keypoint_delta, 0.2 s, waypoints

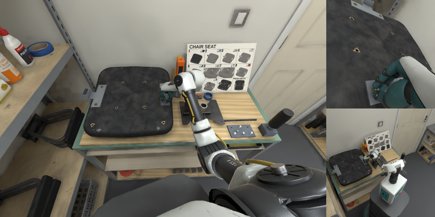R 16 560 508, -11 99 0, -83 -9 55, 1, tips 15 38 125, 24 54 126, 6 54 126, -10 41 59, -21 40 53. Base. Head -20 50. Camera 677, 0 78 63, 100 0 0

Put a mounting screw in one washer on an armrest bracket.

R500500500504500497497499502t500498500i500503500m500502500r500500500l500500500 B500500500
